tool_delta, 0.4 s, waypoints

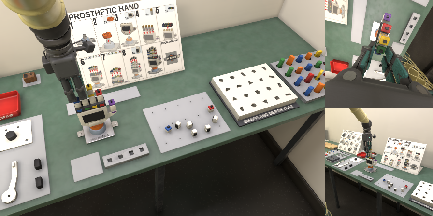R -238 542 488, 1 100 0, 36 -1 -93, 28. Base. Camera 751, 2 78 62, 100 -2 0

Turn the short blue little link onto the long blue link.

R512505452500500500500 B500500500
